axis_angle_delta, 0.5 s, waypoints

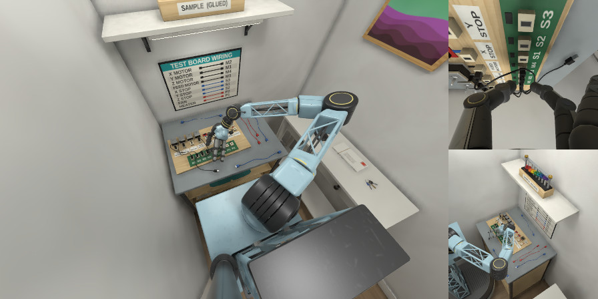R 536 66 99, -7 61 -79, -100 -4 5, 27, tips 0 -26 176, 30 125 157, 0 24 178, -30 125 157. Base. Camera 5 177 899, 50 -20 -84, -37 -93 0

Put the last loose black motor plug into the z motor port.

position: -0.1 -0.4 1.0; rotation: -0.99 0.08 -0.09 2.3; gripper: 2.6; thumb: 0.0 0.0 0.0; index: 0.0 0.0 0.0; middle: 0.0 0.0 0.0; ring: 0.0 0.0 0.0
base: 0.0 0.0 0.0
